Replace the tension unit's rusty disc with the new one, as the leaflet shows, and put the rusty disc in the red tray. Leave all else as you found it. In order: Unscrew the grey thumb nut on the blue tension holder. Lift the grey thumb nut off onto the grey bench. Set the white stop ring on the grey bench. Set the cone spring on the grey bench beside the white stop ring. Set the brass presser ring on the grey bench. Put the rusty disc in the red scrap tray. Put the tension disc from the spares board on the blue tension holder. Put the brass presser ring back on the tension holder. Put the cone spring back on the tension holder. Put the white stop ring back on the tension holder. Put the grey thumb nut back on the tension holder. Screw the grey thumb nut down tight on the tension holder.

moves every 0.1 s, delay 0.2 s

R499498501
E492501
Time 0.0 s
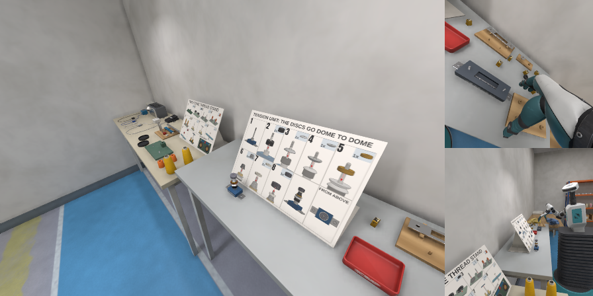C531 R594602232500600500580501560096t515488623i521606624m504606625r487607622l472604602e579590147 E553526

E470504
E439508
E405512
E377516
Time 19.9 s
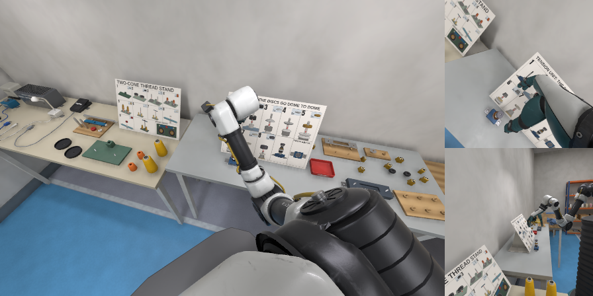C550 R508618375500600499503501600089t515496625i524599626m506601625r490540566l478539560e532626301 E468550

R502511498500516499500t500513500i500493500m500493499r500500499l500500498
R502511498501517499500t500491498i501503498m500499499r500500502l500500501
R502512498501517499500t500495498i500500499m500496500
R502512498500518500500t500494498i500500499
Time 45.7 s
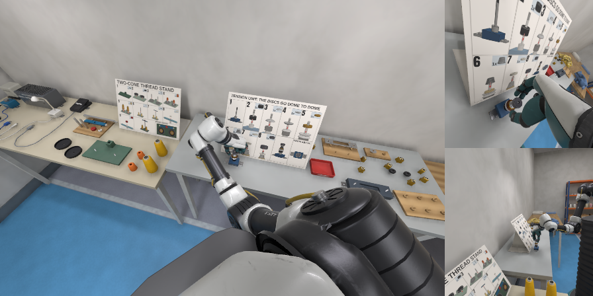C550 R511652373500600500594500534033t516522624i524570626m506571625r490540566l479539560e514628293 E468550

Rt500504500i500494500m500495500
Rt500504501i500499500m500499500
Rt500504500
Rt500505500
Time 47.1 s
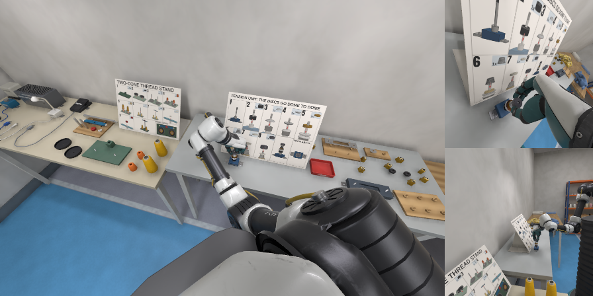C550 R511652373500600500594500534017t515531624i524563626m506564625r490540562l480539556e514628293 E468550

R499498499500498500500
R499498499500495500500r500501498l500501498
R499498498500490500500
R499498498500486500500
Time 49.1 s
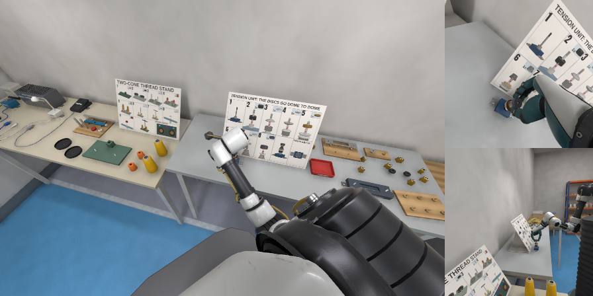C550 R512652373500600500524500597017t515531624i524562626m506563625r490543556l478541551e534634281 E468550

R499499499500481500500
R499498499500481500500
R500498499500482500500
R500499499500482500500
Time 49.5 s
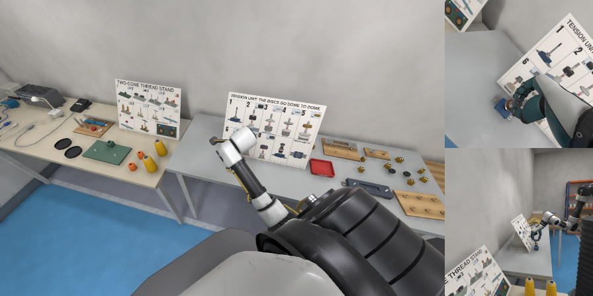C550 R512652373501600500498500600017t515531624i524562626m506564625r490543556l478541551e543633281 E468550

R500499499500482500500
R500498499500482500500
R500498499500481500500
R500498499500482500500
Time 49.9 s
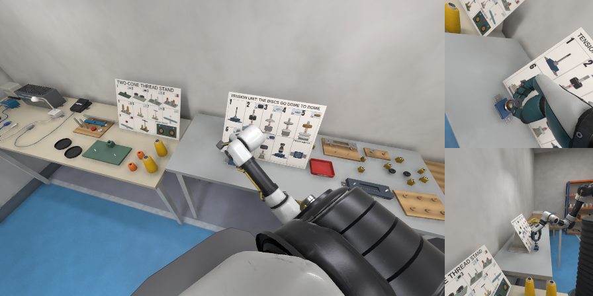C550 R512652373501600500473500596017t515531624i524562626m506564625r490543556l478541551e553630283 E468550

R500498499500482500500t500521492i498487496m500491497
R500498500499482500500
R500499500499482500500
R500499500500482501500
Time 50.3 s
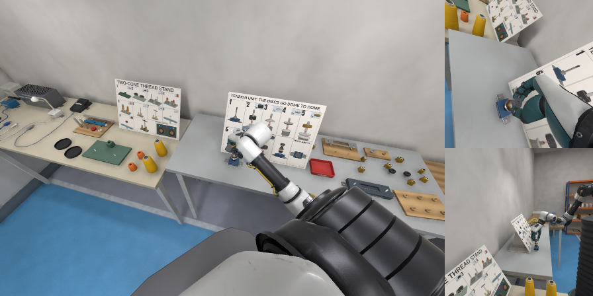C550 R512652373501600500450500587017t515532624i524562626m506564625r490543556l478541551e563625286 E468550

R500498500500482501500
R500498500500482500500
R500499501500482500500
R500499501500481500500t503521493
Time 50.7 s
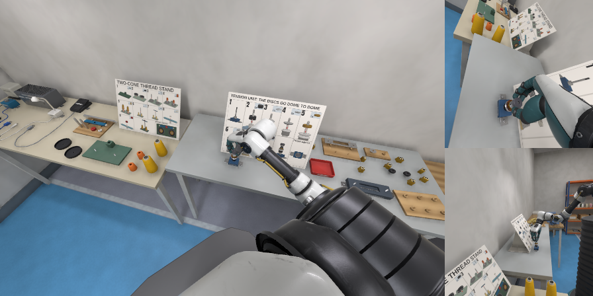C550 R512652373500600500430500571016t513531624i525562626m506564625r490543556l478541551e571619290 E468550

R500499500500481500500
R500499500500482500500
R500499500500482500500
R499499500499482499500
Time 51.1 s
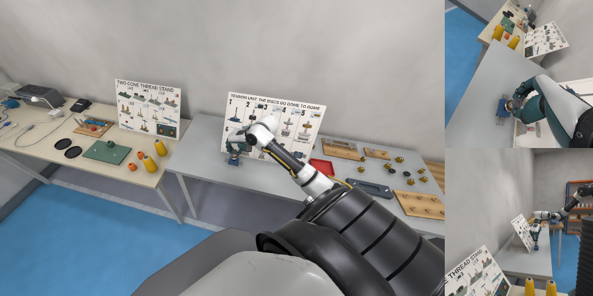C550 R512652373500600501414500551016t514531624i525562626m506564625r490543556l478541551e575615295 E468550

R499499500499482499500
R499499500500482500500
R499498500500481500500
R499498500500481500500
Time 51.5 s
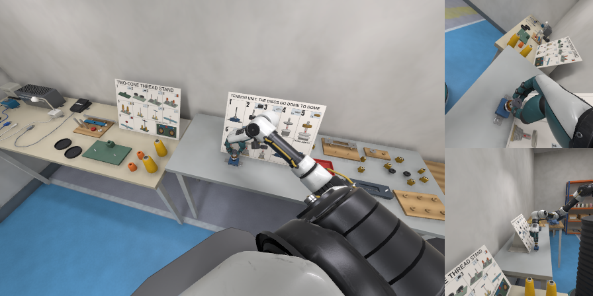C550 R512652373501600500404501528016t514531624i525562626m506564625r490543556l478541551e574612299 E468550

R499499500500481500500
R499498500500482500500t504522492
R499498500500482500500
R499498500500482499500
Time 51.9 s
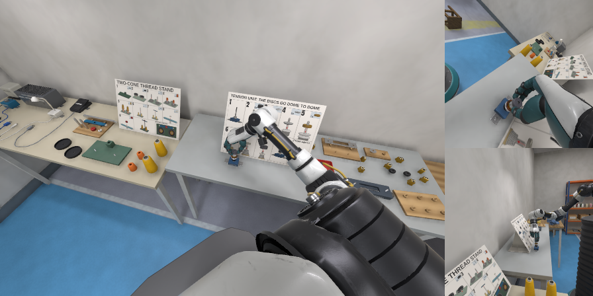C550 R512652374500600501400500503016t514531624i525562626m506563625r490543556l478541551e571612304 E468550

R499498500500483499500
R499498500500487500500
R499498500500492500500
hold
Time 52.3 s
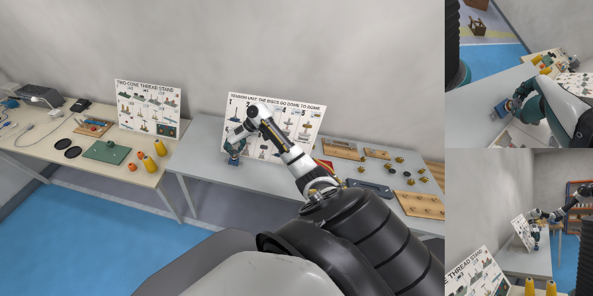C550 R512652374500600501402501479016t516531624i525562626m506563625r490543556l478541551e565612308 E468550

hold
R499498499500500500500t501522493i497487495
hold
hold
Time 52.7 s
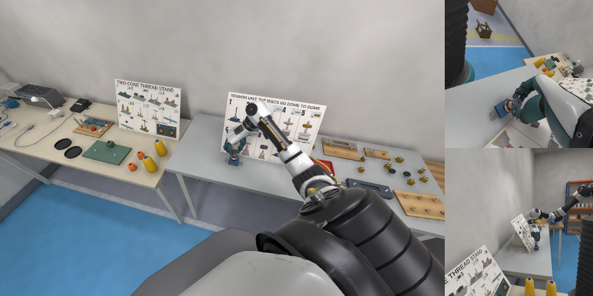C550 R512652374500600501403500474016t516531624i525562626m506563625r490543556l478541551e562612310 E468550

Rt501517495i498490497m501494498
Rt500506498i499497499m500498499
Rt500499500i500501500m500501500
Rt500497500i500503500m499503500
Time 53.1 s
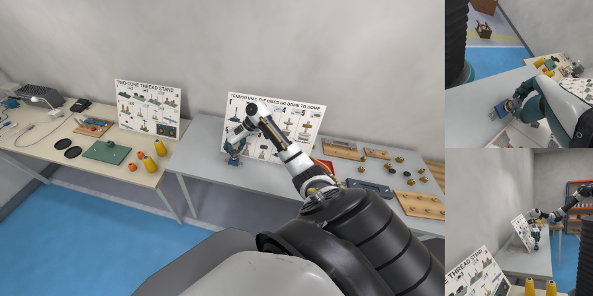C550 R512652374500600500403500474017t515531625i525562626m506563626r490543556l478541551e562612310 E468550

Rt500495500i500505500m500505500
R499499499t500487499i500514499m500514499r500498504l500499504
Rt500490500i499511500m501510500r500499504l500499503
Rt500494500m501505500r500498507l501498506
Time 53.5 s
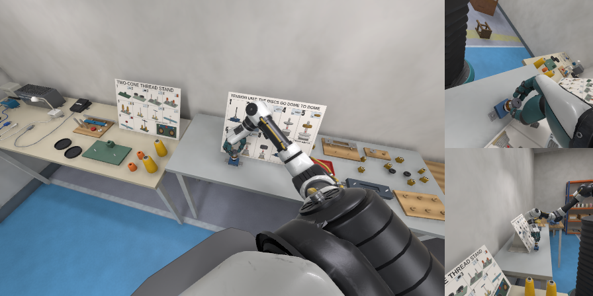C550 R512651374500600501403500474026t515526625i525566626m505568625r490543556l478541551e562612310 E468550

Ri499501500r500500504l501500503
Rr500500503l500501503
R500498499500501500500r500500502l500500502
R499498499500508500500r500500502
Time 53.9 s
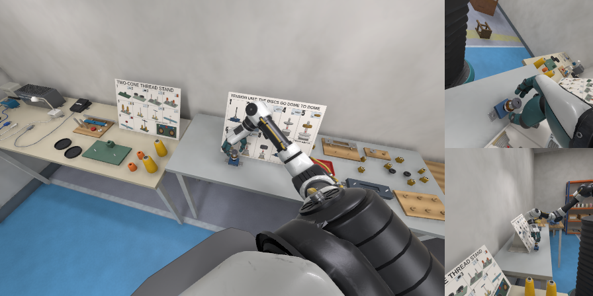C550 R512652374500600500403500474043t515518624i524576626m506575625r490541563l478540557e562613310 E468550

R499498499500516500500
R500499499500527499500r500500502l501500501
R500499499500535500500l501500501
R499498498501539500500r500499501
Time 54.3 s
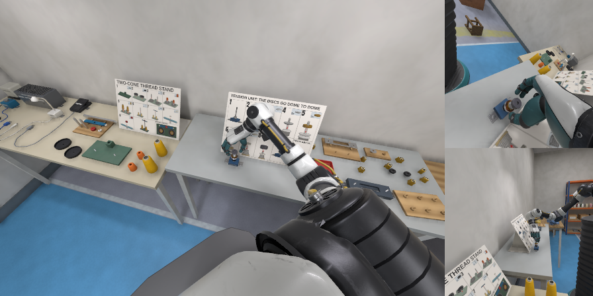C550 R512652374500600500401500489042t515518625i524576625m507575625r490541565l478540558e565612308 E468550

R499498498501540500500l500499501
R499498498501540500500
R499499499500540501500
R499499499500541500500
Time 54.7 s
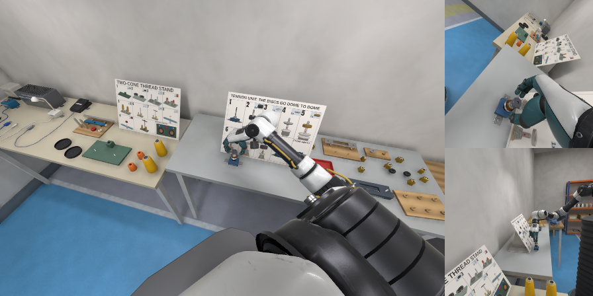C550 R512651374501600500409501541042t515518625i524576625m507575625r490540566l479539560e574613299 E468550

R499500500500541500500
R498499499500541500500
R499499499500540499500
R499499499500540499500
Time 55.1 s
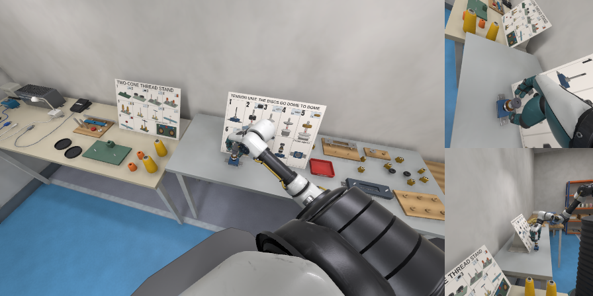C550 R512651373500600500444500583042t515518625i524576625m507575625r490540566l479539560e569621290 E468550

R499500500500541499500
R499500500500541499500
R498499500499541499500
R498499499499540499500
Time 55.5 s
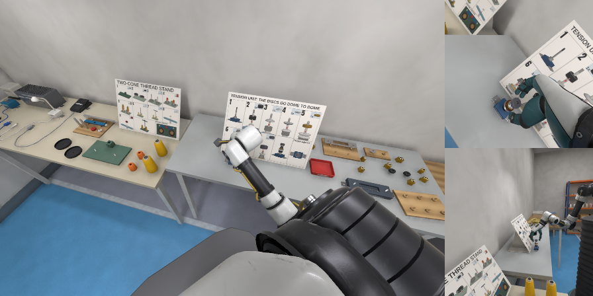C550 R512651373499600500496500600042t515518625i524576625m507575625r490540566l479539560e550631283 E468550

R498500499499540499500
R499500499499540499500
R499499499499540499500
R498499499500540499500
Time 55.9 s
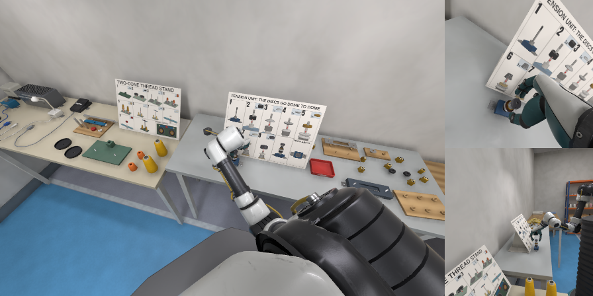C550 R512651373499600500549500587042t515518625i524576625m507575625r490540566l479539560e530634282 E468550

R498499499500539499500
R498499499499532500500
R499499499499524500500
R499499499500513500500
